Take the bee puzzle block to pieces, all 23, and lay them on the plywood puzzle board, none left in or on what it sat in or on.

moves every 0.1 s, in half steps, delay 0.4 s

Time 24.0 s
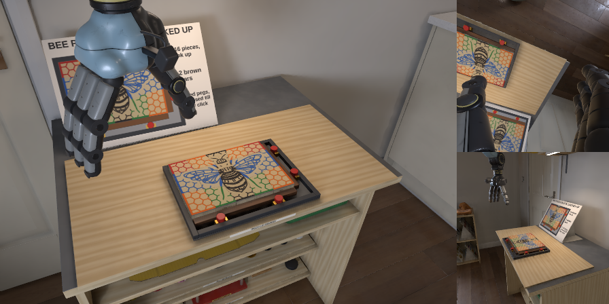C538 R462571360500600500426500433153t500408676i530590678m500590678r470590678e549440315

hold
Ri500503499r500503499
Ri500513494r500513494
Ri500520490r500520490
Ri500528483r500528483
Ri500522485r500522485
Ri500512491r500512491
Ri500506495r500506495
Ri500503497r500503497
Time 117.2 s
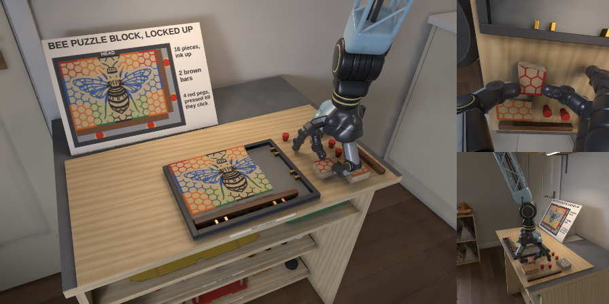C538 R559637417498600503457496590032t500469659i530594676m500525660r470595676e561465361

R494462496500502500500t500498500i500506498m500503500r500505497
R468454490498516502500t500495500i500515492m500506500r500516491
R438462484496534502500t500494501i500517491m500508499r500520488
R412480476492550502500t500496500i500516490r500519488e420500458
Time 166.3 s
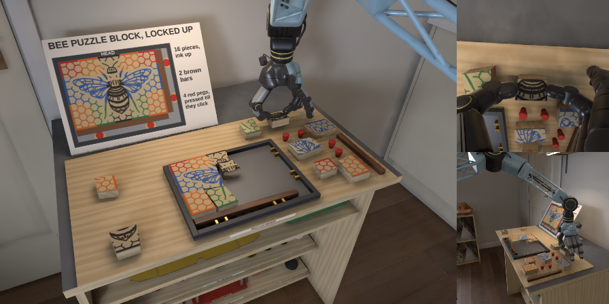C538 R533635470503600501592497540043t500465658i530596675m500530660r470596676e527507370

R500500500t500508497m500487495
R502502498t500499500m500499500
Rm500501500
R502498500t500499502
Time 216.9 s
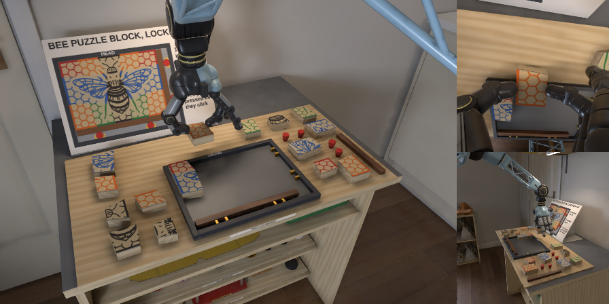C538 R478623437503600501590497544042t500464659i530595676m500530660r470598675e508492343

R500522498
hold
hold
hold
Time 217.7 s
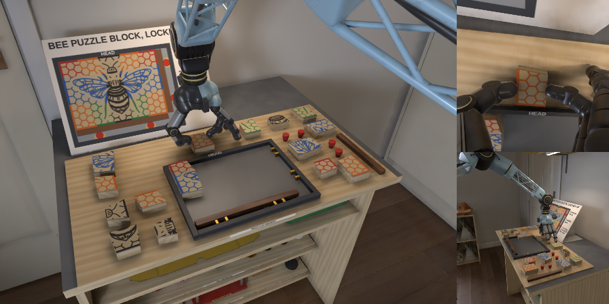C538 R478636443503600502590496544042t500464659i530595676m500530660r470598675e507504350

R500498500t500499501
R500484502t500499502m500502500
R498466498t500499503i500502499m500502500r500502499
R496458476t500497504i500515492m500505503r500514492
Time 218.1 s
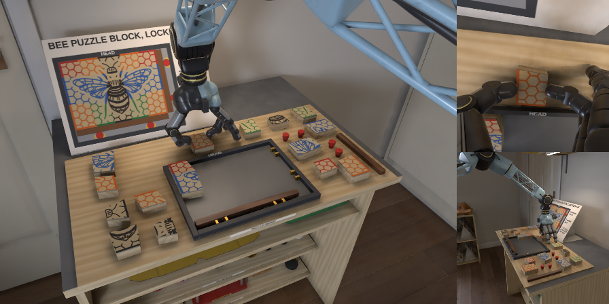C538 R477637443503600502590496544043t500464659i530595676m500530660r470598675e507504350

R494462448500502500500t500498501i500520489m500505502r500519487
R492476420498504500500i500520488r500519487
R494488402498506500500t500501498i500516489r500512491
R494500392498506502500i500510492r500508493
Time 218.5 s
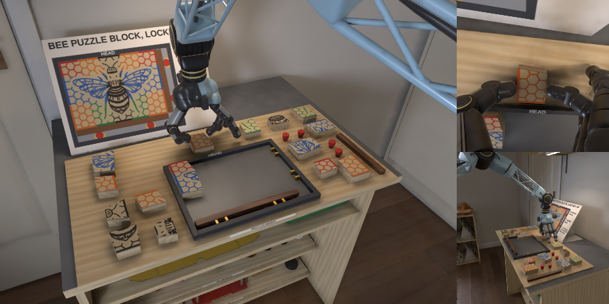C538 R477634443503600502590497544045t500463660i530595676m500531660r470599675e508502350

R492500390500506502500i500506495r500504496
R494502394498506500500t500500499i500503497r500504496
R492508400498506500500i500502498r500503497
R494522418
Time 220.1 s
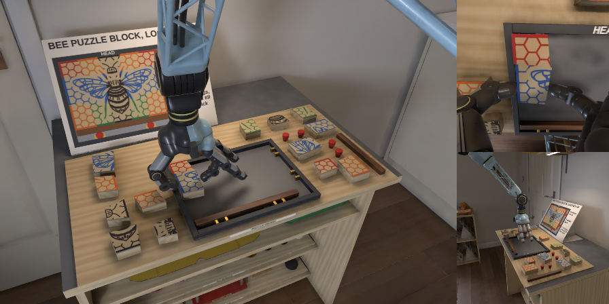C538 R474636399501600501593499537051t500462660i530625657m500536662r470620661e502483324

Rt500501500i500498502m500496499r500498502
Ri500495504r500496503
Rt500503498i500494505m500495498
Rt500503498i500495504r500497502
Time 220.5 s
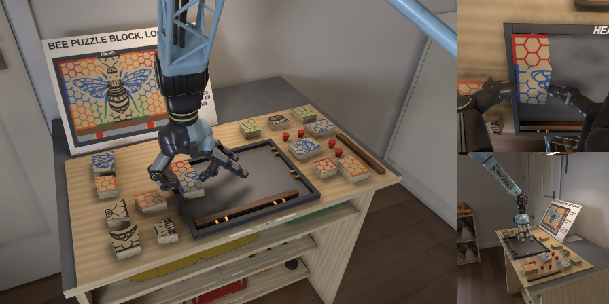C538 R474636399501600501593499537045t500465658i530625657m500533661r470624657e502483324

Ri500497503r500496503
Rt500504499m500494499
Ri500498501m500495499
Ri500501499
R500498500t500504499m500494499r500499501
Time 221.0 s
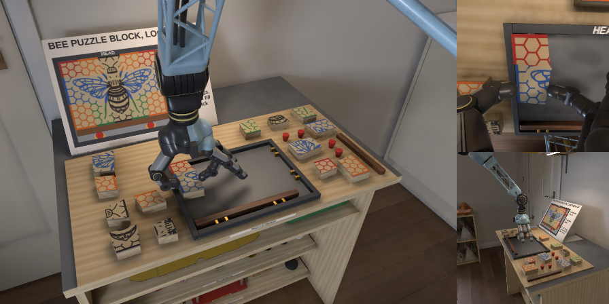C538 R474636399501600501593499537043t500465658i530619661m500532660r470620660e502483324

R500496500t500505499i500498501r500498502
R500496500m500492498r500498502
R500496500t500506498i500496503m500491497r500497502
Rt500507498i500497502m500490496r500497502
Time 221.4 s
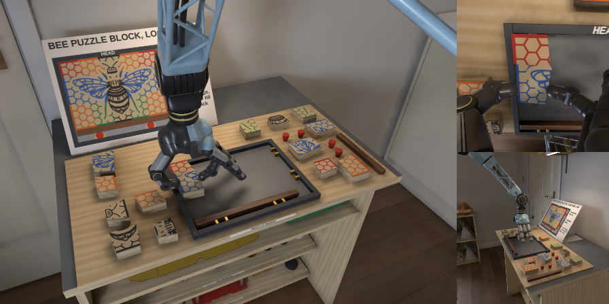C538 R474636399501600501593499537043t500465658i530617663m500531660r470617663e502483324

hold
R500498500t500508497i500497502m500488495r500497502
R500496500i500497502
R500490500t500509497i500497502m500487495r500497502
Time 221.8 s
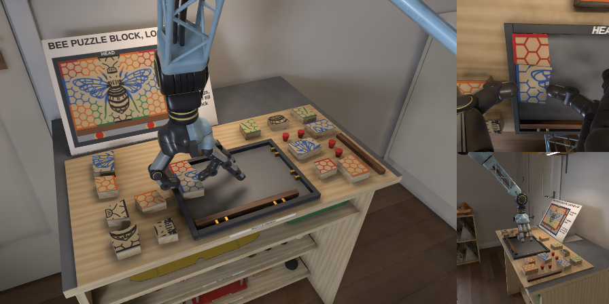C538 R474636399501600501593499537042t500466658i530615664m500531660r470615665e502483324

R502480500i500497502m500486495r500497502
R502466498t500510496i500497502m500485494r500497502
R502456498
R496450500500492500500i500497502m500483493r500497502
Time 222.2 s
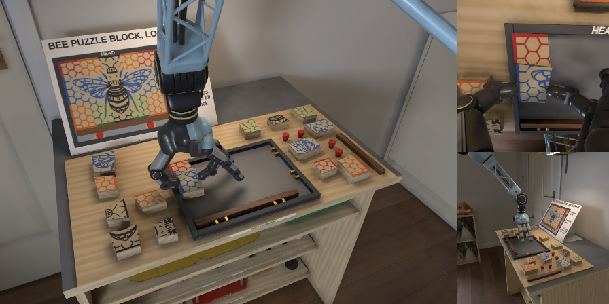C538 R474635399501600501593499537042t500466658i530612667m500531660r470612667e502483324

R488452502500478500500
R470470510500450498500t500512495i500497502m500482492r500497502
R452488516500424498500i500497502m500481492r500497502
R440500522500410498500
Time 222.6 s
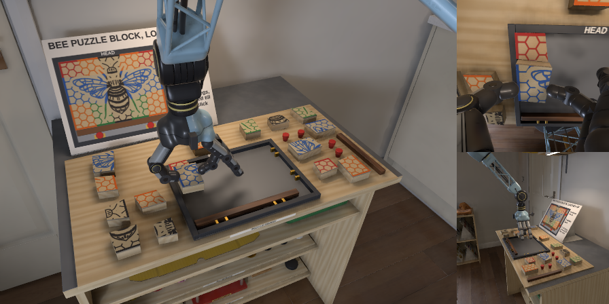C538 R474629399501600501593499537042t500466659i530609669m500531660r470609669e504479322

R438500524500408500500t500513494i500497502m500480491r500497501
R440498522502410500500
R440500520502410500500t500514494i500497501m500478490r500497501
R440498516502408500500m500477490r500497502
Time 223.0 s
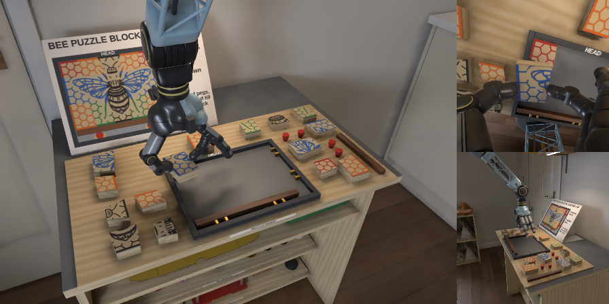C538 R469623401501600501577498564042t500466659i530606671m500531660r470606671e506476323

R444500518502412502500t500515493i500497501m500477489r500497502
R452516518502424502500i500497502m500476489r500497502
R462536516500440502500
R478552510500464502500t500517493i500496502m500475488r500497501
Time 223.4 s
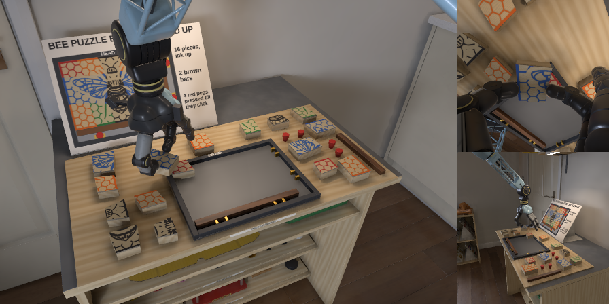C538 R456623405501600503523497597042t500466659i530602673m500531660r470602672e507480330

R494560504
R502552502t500517492i500497501r500497501
R502538500
R500518500
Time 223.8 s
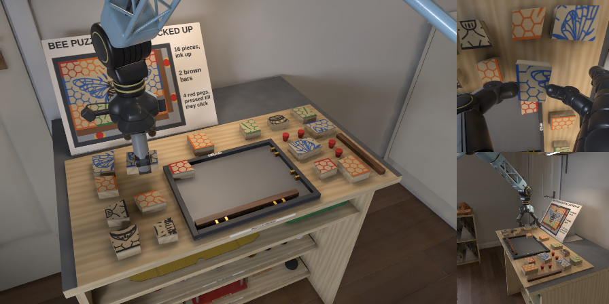C538 R446626408499600503469496595042t500466659i530599674m500531660r470599675e508486338

hold
hold
R502502498t500509497m500486495
R502500498t500500501m500499500
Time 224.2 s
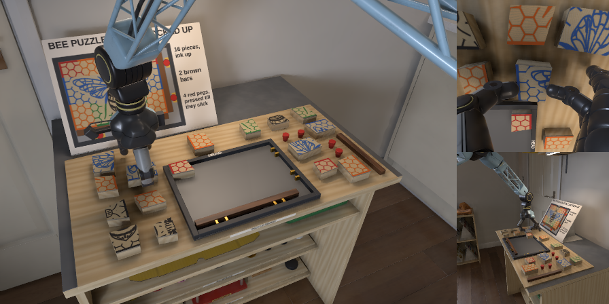C538 R445636409498600503463496593042t500466659i530595676m500531660r470596676e506493341

Rt500499500m500501500
R502496498
R502482498t500498500m500501500
R506464500t500498500m500502500
R528458506t500495502i500507497m500505503r500507497
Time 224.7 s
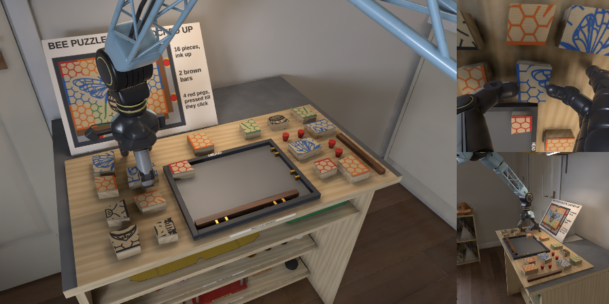C538 R445637409498600503464496593042t500466659i530595676m500532661r470596676e506493341

R556462510498500498500i500516491m500503502r500518490
R582476512t500497501i500517490m500502501r500520488
R588490514496502498500t500499500i500516490r500516489
R576514512i500513490r500513490
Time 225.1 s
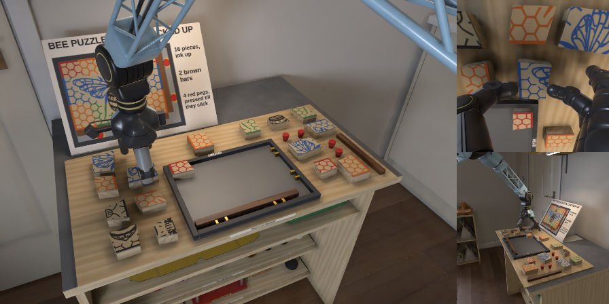C538 R446633409498600503464496593045t500465659i530595676m500533661r470596676e507490340

R554534512i500511491r500509493
R526540506498500498500r500506495
R510532504t500501500i500505496
R500516502
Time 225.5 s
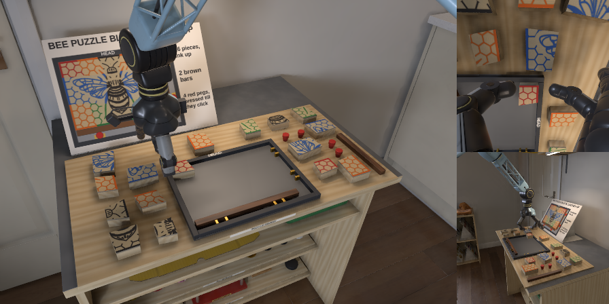C538 R460628411499600503464497593052t500461661i530613666m500536663r470615665e515482342

Rr500501499
hold
R500500500
hold
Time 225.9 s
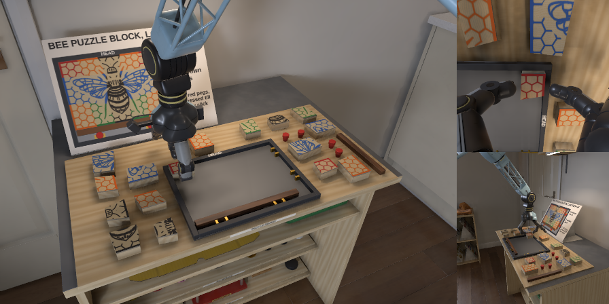C538 R467635413500600501464499593052t500461660i530623658m500536663r470624658e516484346

R500502500
R500504500
R498506500
hold
R500502500
Re496500496
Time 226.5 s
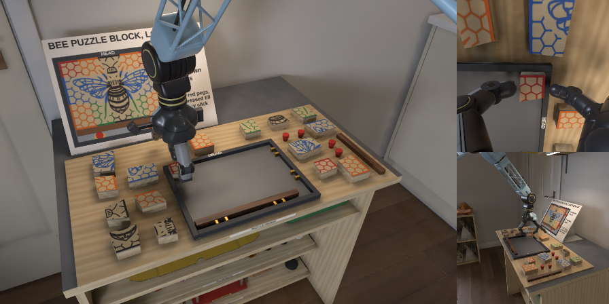C538 R467636413500600501464499593051t500462660i530625657m500536663r470625657e516485346

hold
hold
Rt500501497m500498497
Rt500505497m500495497
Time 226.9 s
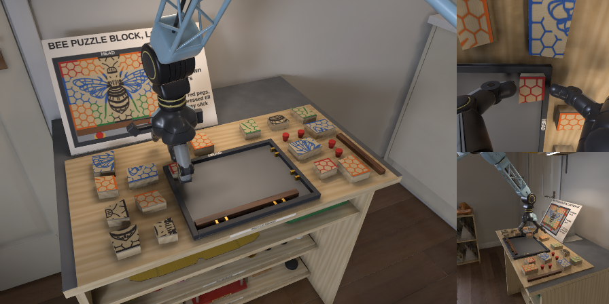C538 R466636413500600501464499593051t500462660i530625657m500536663r470625657e516485346

Rm500495498
Rm500496500
Rm500495500
Rm500495500
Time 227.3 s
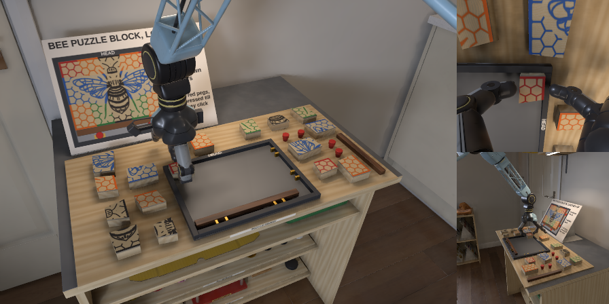C538 R467636413500600501464499593049t500463659i530625657m500535661r470625657e515485346

Rt500504501m500495500
Rt500505500m500495500
Rt500502500m500495500
Rt500502499i500498502m500495498r500498502
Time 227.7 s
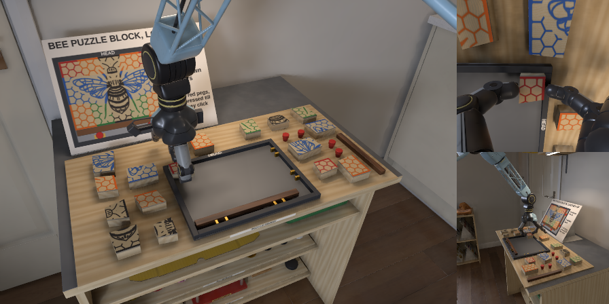C538 R467636413500600501464499593039t500467657i530625657m500529660r470625657e515485346

Ri500495504r500495504
Rt500504499i500494505m500494498r500494505
Ri500495504m500495498r500495504
Ri500497503r500497503
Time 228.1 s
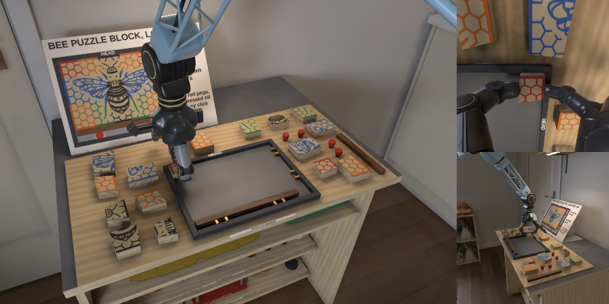C538 R467636413500600501464499593034t500469658i530625657m500526660r470625657e515485346

hold
hold
R500500500
R500498500
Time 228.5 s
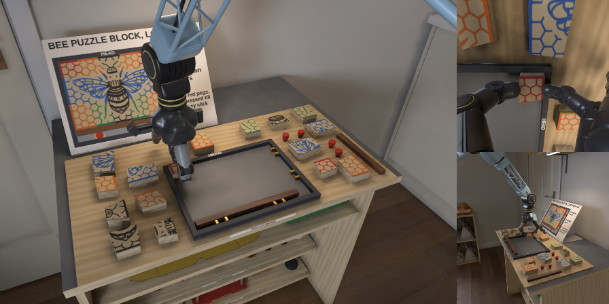C538 R467636413500600501464499593034t500469658i530619662m500526660r470619662e515485346

R500496500
hold
R500496502t500505498m500492497r500499500
R502496502
R502490500t500506498i500499501m500491497r500497502
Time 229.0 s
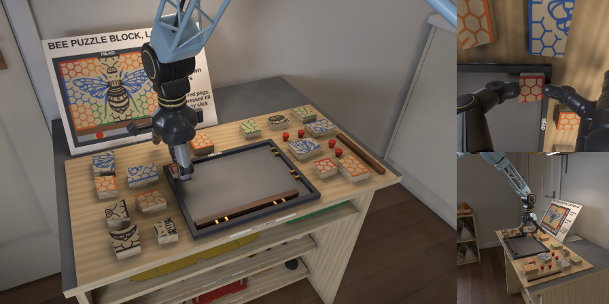C538 R467636413500600501464499593033t500469658i530618663m500526660r470618663e515485346

R502482500t500507497i500498501m500490496r500496503
R502468498
R502456500500498500500t500508497m500488495r500496503
R500448504500492500500i500495503m500487495r500497502
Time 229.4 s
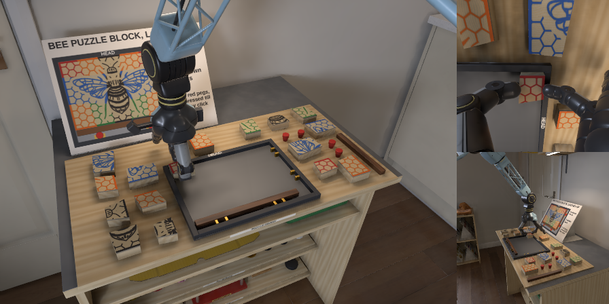C538 R467635413500600501464499593033t500469658i530618663m500525660r470616664e515485346

R496448512500480500500t500509496i500494504m500487494r500497502
R488464528500454500500i500494504m500486494r500497502
R480482542500426500500
R476496548500410500500t500510495i500496502m500484493r500497502
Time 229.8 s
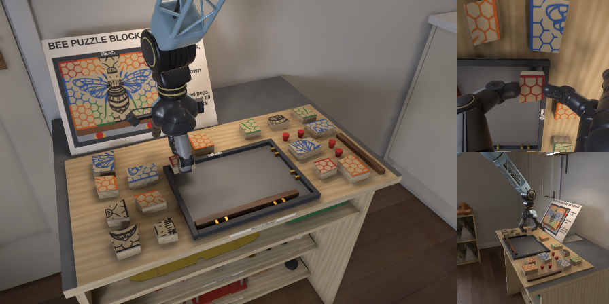C538 R467629413499600501463499593033t500469658i530615664m500525660r470612667e517481344

R476500550500408502500
R478502550502408502500t500511495i500497502m500483492r500497502
R480504552502408502500
R478502550500408502500t500512494i500497502m500481491r500497502
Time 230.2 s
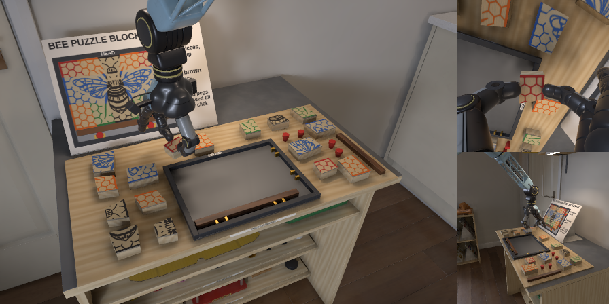C538 R464622419499600501432498573033t500469659i530609669m500525661r470609669e521479347

R478502546500410502500
R482518540500422504500t500513494i500496502m500480490r500497501
R486538532500438502500
R492556518500464502500t500514493i500497502m500479489r500497501
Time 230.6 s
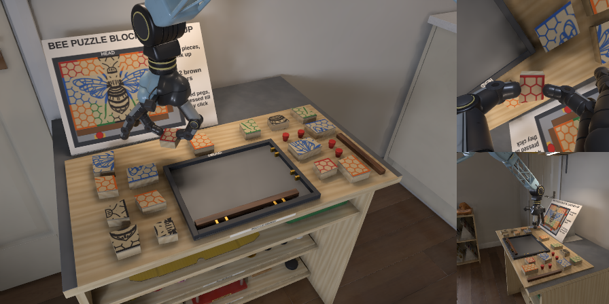C538 R459623429498600501401498517033t500469659i530606671m500525661r470606671e526487358

R494560506t500515493i500497502m500478489r500497502
R496550498
R498532498t500516492i500497501m500477488r500496502
R498516498i500497501m500476487
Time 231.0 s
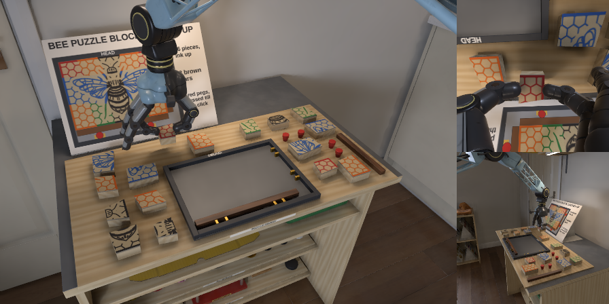C538 R456627436497600498406497466033t500469659i530602672m500525661r470602672e530497368

R500504500i500497501m500475487r500497501
R500502500t500516492i500498501r500498501
hold
hold
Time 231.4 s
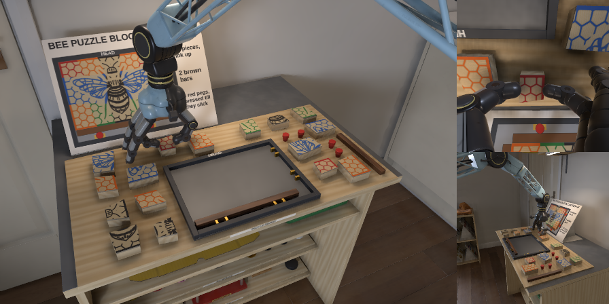C538 R455637436497600498407496464033t500470659i530598674m500525661r470599675e528505370

R500500500t500509496m500486494
Rt500499500i500501500m500499500r500501500
Rm500501500
R500496500
R502478498t500498500m500502500
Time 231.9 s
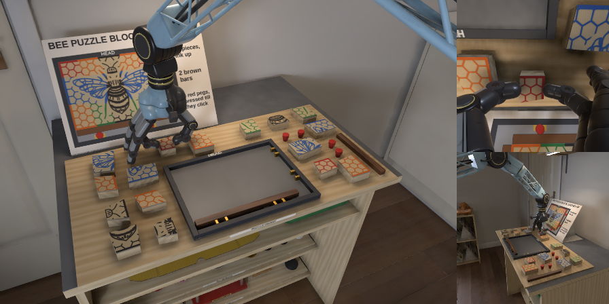C538 R455637436497600499407496464033t500470659i530596675m500525661r470596676e528505370

R506460494500504500500t500497500i500506497m500504500r500506496
R528456472500524500500t500495500i500516491m500506500r500515491
R554466446500546500500i500520487m500506499r500520487
R574482428500564498500i500518487r500516489
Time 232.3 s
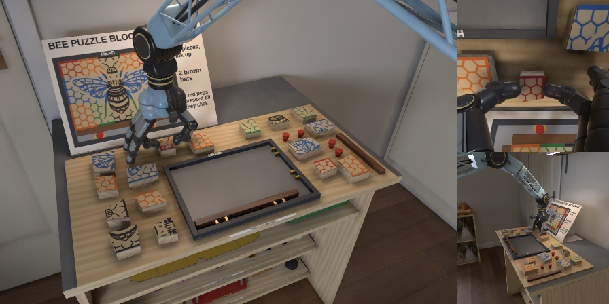C538 R455637436496600499407496464034t500469658i530597675m500526661r470597676e528505370

R584496422500570498500i500512490r500513491
R588506418498572498500i500508494r500508494e504422442
R588502416498572498500r500506496
R582496416498572498500i500502498
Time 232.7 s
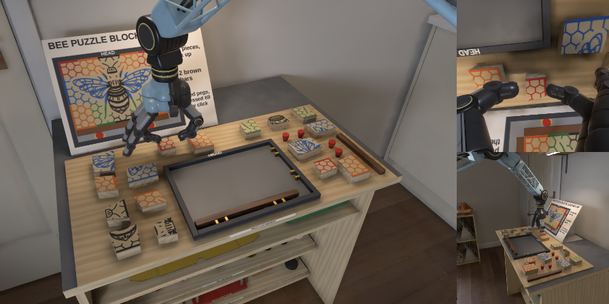C538 R460630431496600500402496479043t500465658i530611668m500531661r470610668e531493366

R578496418498570498500r500501499
R580500420498570498500i500501499
R580502420498572498500i500503497
R582500420498572498500i500503497r500503497
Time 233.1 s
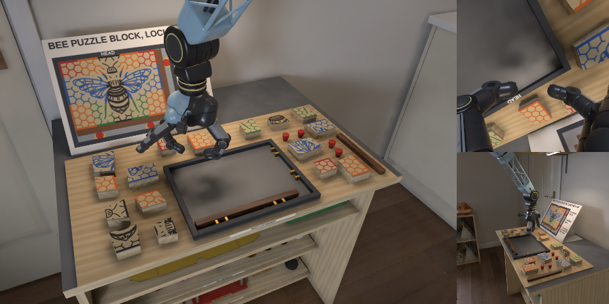C538 R478629415496600501404496529046t500464658i530624657m500533660r470624658e533476355

R578498424498568498500i500504496r500503497
R558518446498548498500i500503497
R532542470498528498500i500503497
R512554490
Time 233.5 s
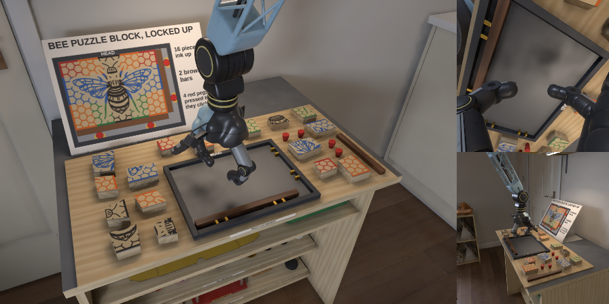C538 R494629399497600503431496572046t500464658i530621660m500533660r470622659e533465343

R504542496i500503497
R500520498i500503497r500504496
Ri500503497
Ri500503497
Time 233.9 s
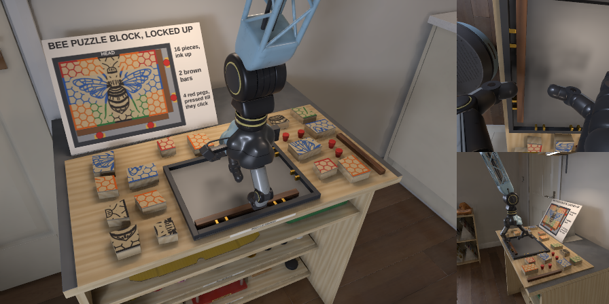C538 R506633388499600503461497592046t500464658i530620661m500533660r470622659e533461338

hold
hold
Rt500502500i500509492m500496500r500502498
R498502502t500503500i500509492m500495500
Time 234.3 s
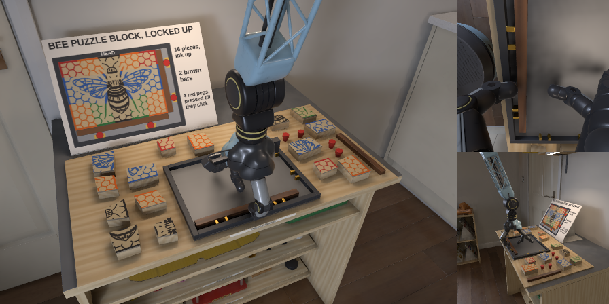C538 R507638387499600502462498592046t500464658i530617664m500533660r470622659e531465341

R498502504m500495500
R498502506t500505500m500495500r500503497
R498500508t500505500m500495500
R496500508t500505500m500495500
R496500508t500504500m500495500
R498502506t500503500m500495500
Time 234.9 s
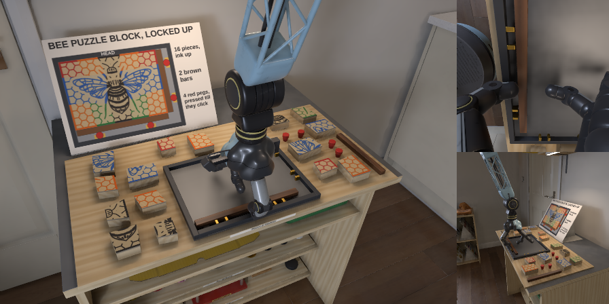C538 R507638388499600502461498592040t500466658i530620661m500529660r470621660e531465341

R500502506t500503500m500495500
R500502504t500504500m500495500
R498502502t500504500m500495500
R498504502t500504500m500495500
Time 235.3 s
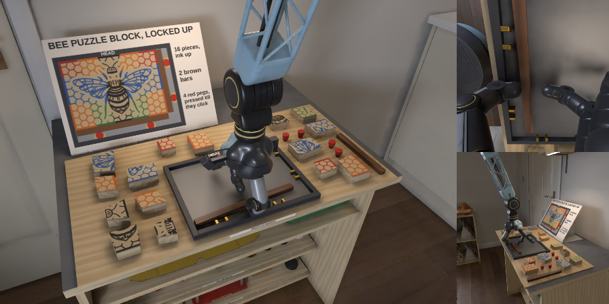C538 R506638389499600502461498592029t500471658i530620661m500523660r470620661e531466342

Rt500505500m500495500
Rt500505500m500495500
Rt500505499m500495500
Rt500501499m500495500
